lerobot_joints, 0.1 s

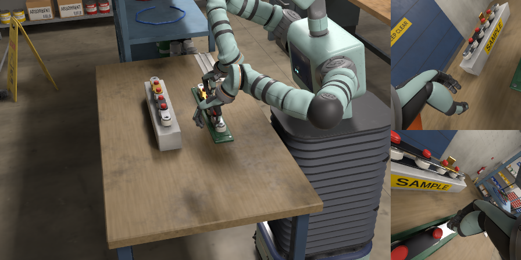R joints 127 39 -106 118 -124 111 -59, 433 -95 89, 0 0 -100, 51 -86 0, 0, tips 12 39 103, 19 37 103, 5 40 102. L joints 86 82 -62 124 95 -75 70, 504 198 143, 1 -1 -100, -94 34 -1, 30, tips 13 -18 104, 20 -60 106, 5 -61 105. Torso joints 190. Base. Camera 771 1465 936, -15 -83 -53, -98 20 -4
{"right_j1.pos": 126.7, "right_j2.pos": 39.4, "right_j3.pos": -106.3, "right_j4.pos": 117.9, "right_j5.pos": -123.9, "right_j6.pos": 111.0, "right_j7.pos": -59.0, "right_grip.pos": 0, "right_thumb_x.pos": 12.5, "right_thumb_y.pos": 39.2, "right_thumb_z.pos": 102.8, "right_index_x.pos": 19.3, "right_index_y.pos": 36.6, "right_index_z.pos": 103.3, "right_middle_x.pos": 5.1, "right_middle_y.pos": 39.5, "right_middle_z.pos": 102.0, "left_j1.pos": 86.0, "left_j2.pos": 81.6, "left_j3.pos": -62.3, "left_j4.pos": 123.6, "left_j5.pos": 94.8, "left_j6.pos": -75.0, "left_j7.pos": 69.7, "left_grip.pos": 37, "left_thumb_x.pos": 13.0, "left_thumb_y.pos": -18.1, "left_thumb_z.pos": 104.5, "left_index_x.pos": 20.4, "left_index_y.pos": -60.5, "left_index_z.pos": 105.6, "left_middle_x.pos": 5.0, "left_middle_y.pos": -60.8, "left_middle_z.pos": 105.0, "t1.pos": 190.2, "forward.pos": 0.0, "left.pos": 0.0, "turn_left.pos": 0.0}

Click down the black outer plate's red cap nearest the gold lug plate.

{"right_j1.pos": 126.2, "right_j2.pos": 36.6, "right_j3.pos": -106.0, "right_j4.pos": 116.7, "right_j5.pos": -125.0, "right_j6.pos": 109.5, "right_j7.pos": -59.6, "right_grip.pos": 0, "right_thumb_x.pos": 16.7, "right_thumb_y.pos": 66.3, "right_thumb_z.pos": 86.0, "right_index_x.pos": 15.6, "right_index_y.pos": 26.9, "right_index_z.pos": 97.5, "right_middle_x.pos": 3.3, "right_middle_y.pos": 28.7, "right_middle_z.pos": 96.1, "left_j1.pos": 81.8, "left_j2.pos": 89.1, "left_j3.pos": -60.3, "left_j4.pos": 121.6, "left_j5.pos": 98.4, "left_j6.pos": -69.3, "left_j7.pos": 58.2, "left_grip.pos": 37, "left_thumb_x.pos": 13.1, "left_thumb_y.pos": -18.0, "left_thumb_z.pos": 104.5, "left_index_x.pos": 20.4, "left_index_y.pos": -60.6, "left_index_z.pos": 105.5, "left_middle_x.pos": 5.0, "left_middle_y.pos": -60.3, "left_middle_z.pos": 105.0, "t1.pos": 190.2, "forward.pos": 0.0, "left.pos": 0.0, "turn_left.pos": 0.0}
